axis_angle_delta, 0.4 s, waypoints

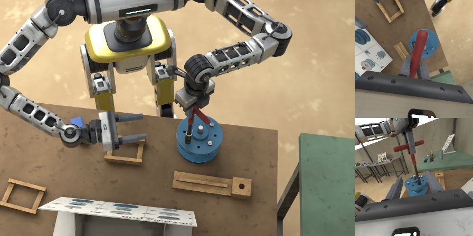R 392 -64 1010, 10 100 0, 100 -10 -1, 60. L 408 88 1060, 1 0 -100, -41 91 -1, 17. Base. Camera 1249 -288 2466, -50 20 -84, 28 96 6

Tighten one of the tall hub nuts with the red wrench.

right position: 0.0 0.0 0.0
left position: 0.0 0.0 -0.4; rotation: -0.01 0.00 -1.00 2.6; gripper: 0.0
base: 0.0 0.0 0.0
